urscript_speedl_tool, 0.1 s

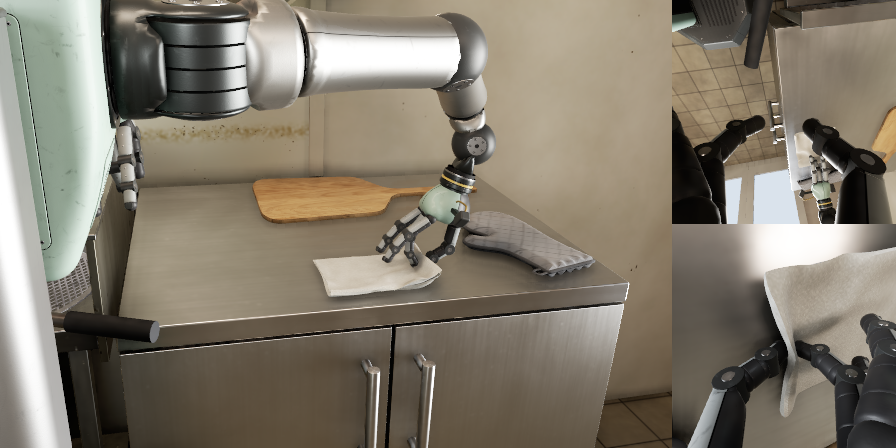R 172 498 1087, -32 94 -8, -92 -33 -19, 1, tips 0 -4 145, 23 78 145, 0 15 146, -23 77 145. L -275 272 851, 18 97 17, -6 -16 99, 36, tips 0 28 145, 23 -102 130, 0 -26 147, -23 -103 129. Camera 521, 1 37 93, 100 -2 0

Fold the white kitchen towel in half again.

speedl(in_tool([0.001, -0.010, -0.023, 0.00, 0.00, 0.00]), a=5) # right
rq_move(254) # right
set_thumb([0.000, -0.031, 0.008]) # right
set_index([0.000, 0.014, -0.009]) # right
set_middle([0.000, 0.026, 0.009]) # right
set_ring([0.000, 0.023, -0.013]) # right
speedl(in_tool([0.000, 0.000, 0.000, 0.00, 0.00, 0.00]), a=5) # left
rq_move(182) # left
set_thumb([0.000, 0.000, 0.000]) # left
set_index([0.000, 0.000, 0.000]) # left
set_middle([0.000, 0.000, 0.000]) # left
set_ring([0.000, 0.000, 0.000]) # left
